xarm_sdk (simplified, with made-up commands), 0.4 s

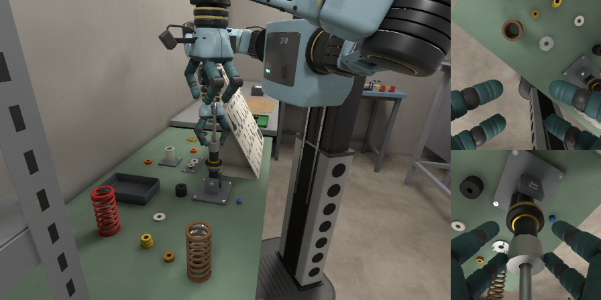R 315 -35 191, 1 28 -96, -100 5 0, 50, tips 19 -33 131, 19 33 131, -19 25 130, -19 -26 130. L 401 260 395, 0 0 -100, 20 -98 0, 37, tips 19 26 111, 19 -26 111, -19 -26 111, -19 26 111. Base. Camera 522 731 511, -29 -87 -40, -95 30 3
right.set_servo_cartesian([315.0, -35.0, 191.1, -180.0, 16.0, -92.7])
right.set_gripper_position(381)
right.move_thumb(18.7, -33.3, 130.8)
right.move_index(18.6, 33.0, 130.8)
right.move_middle(-18.6, 25.3, 129.9)
right.move_ring(-18.6, -26.0, 129.7)
left.set_servo_cartesian([400.9, 260.3, 395.2, 179.8, 0.1, 11.8])
left.set_gripper_position(279)
left.move_thumb(18.6, 26.4, 110.9)
left.move_index(18.6, -26.5, 110.8)
left.move_middle(-18.6, -26.2, 110.5)
left.move_ring(-18.6, 26.0, 110.9)
base.move(0.0, 0.0, 0.0)

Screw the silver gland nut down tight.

right.set_servo_cartesian([314.4, -36.2, 192.3, -179.9, 15.9, -92.8])
right.set_gripper_position(388)
right.move_thumb(18.7, -33.6, 130.8)
right.move_index(18.6, 33.8, 130.9)
right.move_middle(-18.6, 30.7, 130.3)
right.move_ring(-18.6, -27.6, 130.1)
left.set_servo_cartesian([400.3, 259.6, 395.6, 180.0, 0.0, 11.8])
left.set_gripper_position(280)
left.move_thumb(18.5, 25.8, 110.8)
left.move_index(18.6, -26.8, 110.9)
left.move_middle(-18.6, -26.6, 110.5)
left.move_ring(-18.6, 26.3, 110.8)
base.move(-0.1, 0.0, 0.0)
